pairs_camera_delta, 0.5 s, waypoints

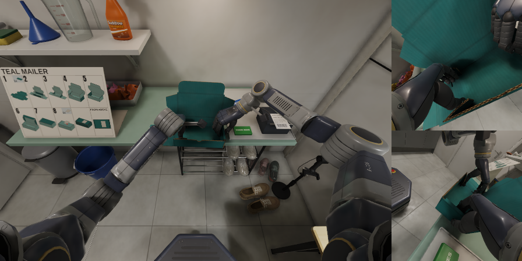R 120 11 693, -10 67 74, -98 6 -19, 6, tips 16 38 124, 22 61 125, 5 59 123, -12 56 120, -28 59 109. L -64 12 691, 0 61 80, 0 80 -61, 54, tips 15 -13 125, 21 -82 126, 4 -82 126, -12 -83 122, -28 -86 110. Base. Head 0 49. Camera 560, 0 -66 -75

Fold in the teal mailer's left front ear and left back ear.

R: position x=+0 y=+0 z=+0 rotation rx=+0.1 ry=-0.1 rz=-0.1 grip=+44 thumb thumb_x=-1 thumb_y=-28 thumb_z=+0 index index_x=-1 index_y=+25 index_z=+0 middle middle_x=+0 middle_y=+23 middle_z=+2 ring ring_x=+0 ring_y=+26 ring_z=+1 little little_x=+0 little_y=+25 little_z=+1 | L: position x=+0 y=+0 z=+0 rotation rx=-0.1 ry=+0.0 rz=+0.1 grip=+23 thumb thumb_x=+0 thumb_y=+13 thumb_z=-1 index index_x=+0 index_y=-8 index_z=+0 middle middle_x=+1 middle_y=-11 middle_z=-1 ring ring_x=+0 ring_y=-8 ring_z=+0 little little_x=+0 little_y=-6 little_z=-1 | base forward=+0 left=+0 turn_left=+0.0
